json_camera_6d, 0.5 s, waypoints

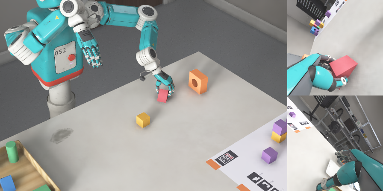R -146 -107 1417, 9 84 54, 50 43 -75, 63, tips 10 -8 81, 14 69 82, 3 70 83, -8 70 80, -19 69 68. L 78 -9 1833, -1 79 62, -93 -24 29, 30, tips 11 -10 82, 14 -51 83, 2 -50 83, -8 -49 81, -18 -47 72. Camera 1143, 1 -79 -62
{"right": {"position": [-0.146, -0.107, 1.417], "rotation": [0.860, -0.337, 0.383, 0.502, 0.427, -0.752], "gripper": 0.063, "thumb": [0.010, -0.008, 0.081], "index": [0.014, 0.069, 0.082], "middle": [0.003, 0.070, 0.083], "ring": [-0.008, 0.070, 0.080], "little": [-0.019, 0.069, 0.068]}, "left": {"position": [0.078, -0.009, 1.833], "rotation": [-0.374, 0.568, -0.733, -0.927, -0.242, 0.286], "gripper": 0.030, "thumb": [0.011, -0.010, 0.082], "index": [0.014, -0.051, 0.083], "middle": [0.002, -0.050, 0.083], "ring": [-0.008, -0.049, 0.081], "little": [-0.018, -0.047, 0.072]}}

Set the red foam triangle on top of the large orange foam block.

{"right": {"position": [-0.147, -0.107, 1.417], "rotation": [0.860, -0.337, 0.383, 0.502, 0.426, -0.753], "gripper": 0.063, "thumb": [0.010, -0.008, 0.081], "index": [0.014, 0.069, 0.082], "middle": [0.003, 0.070, 0.083], "ring": [-0.008, 0.070, 0.080], "little": [-0.019, 0.069, 0.068]}, "left": {"position": [0.130, -0.066, 1.812], "rotation": [-0.050, 0.617, -0.785, -0.999, -0.038, 0.033], "gripper": 0.015, "thumb": [0.011, -0.033, 0.076], "index": [0.014, -0.038, 0.080], "middle": [0.003, -0.042, 0.081], "ring": [-0.008, -0.045, 0.080], "little": [-0.018, -0.045, 0.072]}}
